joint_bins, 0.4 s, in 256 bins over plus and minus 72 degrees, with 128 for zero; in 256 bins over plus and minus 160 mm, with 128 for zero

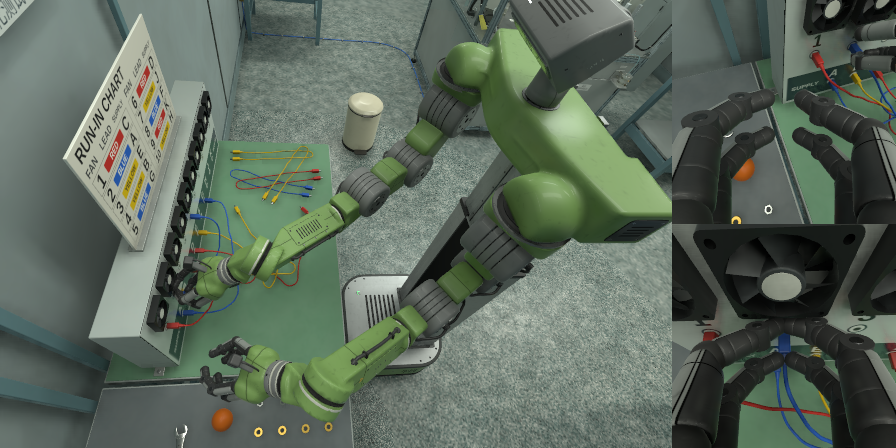R joints -39 38 41 21 -15 -72 156, 728 167 169, 78 -1 -62, -1 -100 0, 0, tips 18 -4 143, 18 5 143, -18 8 145, -18 -8 145. L joints 33 -20 93 42 70 -92 70, 617 348 218, 78 -28 -56, -34 -94 0, 15, tips 18 16 146, 18 -16 147, -18 -16 147, -18 16 146. Torso joints 701. Base. Camera 473 497 941, -13 -55 -82, -99 7 11

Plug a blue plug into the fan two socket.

127 122 134 131 129 125 129 0 128 116 138 128 142 143 128 142 143 128 115 143 128 126 129 129 128 128 128 31 128 128 128 128 128 128 128 128 128 128 128 128 128 128 128 128
